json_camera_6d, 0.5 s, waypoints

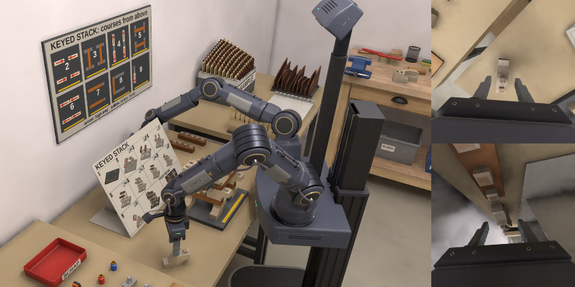R -371 79 1853, -44 86 -25, 85 31 -42, 64. L -136 337 1408, -6 85 52, -29 -51 81, 52. Base. Camera 1105, 6 -85 -52
{"right": {"position": [-0.371, 0.079, 1.853], "rotation": [0.285, 0.404, 0.869, 0.849, 0.314, -0.425], "gripper": 0.064}, "left": {"position": [-0.136, 0.337, 1.408], "rotation": [-0.955, 0.100, -0.278, -0.290, -0.510, 0.810], "gripper": 0.052}, "base": [0.000, 0.000, 0.000]}

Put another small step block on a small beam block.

{"right": {"position": [-0.397, 0.127, 1.841], "rotation": [0.285, 0.404, 0.869, 0.849, 0.315, -0.425], "gripper": 0.064}, "left": {"position": [-0.136, 0.337, 1.408], "rotation": [-0.955, 0.100, -0.278, -0.290, -0.511, 0.810], "gripper": 0.052}, "base": [0.000, 0.000, 0.001]}
